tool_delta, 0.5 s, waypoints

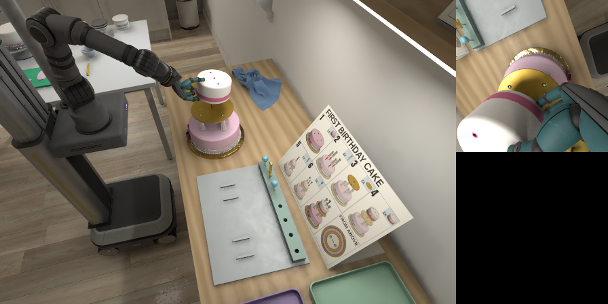R -121 597 782, 82 25 51, -21 97 -14, 38, tips 13 8 105, 13 79 106, 5 38 53. Base. Camera 882, -3 77 63, 100 4 0

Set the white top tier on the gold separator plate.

R483498494502518504485t504540488i503459494m500500500
